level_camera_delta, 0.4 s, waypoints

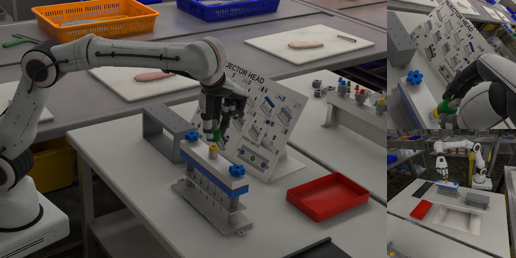R 85 708 1357, 0 100 0, 46 0 89, 25, tips 22 41 176, 33 86 178, 8 88 178, -14 61 80, -31 60 72. Base. Camera 1811, 2 46 89, 100 -4 0

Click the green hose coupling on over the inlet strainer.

R500502501500499500485t502528491i498484495m499486494r500500500l500500500 B500500500
